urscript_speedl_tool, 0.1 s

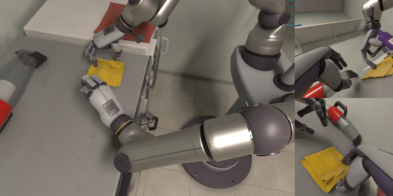R -127 553 536, -8 100 -2, -98 -8 -20, 61, tips 17 14 138, 26 91 138, 5 91 137, -11 29 81. L -149 511 372, -62 47 63, 33 88 -34, 40, tips 17 -23 137, 25 -80 138, 5 -80 138, -11 -31 88. Camera 574, 4 83 56, 100 -5 0

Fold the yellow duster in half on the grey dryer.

speedl(in_tool([0.000, 0.000, 0.000, 0.00, 0.00, 0.00]), a=5) # right
rq_move(120) # right
set_thumb([-0.007, -0.019, -0.012]) # right
set_index([0.000, 0.000, 0.000]) # right
set_middle([0.000, 0.000, 0.000]) # right
set_ring([0.000, -0.001, -0.018]) # right
speedl(in_tool([0.000, 0.000, 0.000, 0.00, 0.00, 0.00]), a=5) # left
rq_move(157) # left
set_thumb([0.000, 0.000, 0.000]) # left
set_index([0.000, 0.000, 0.000]) # left
set_middle([0.000, 0.000, 0.000]) # left
set_ring([0.000, 0.000, 0.000]) # left
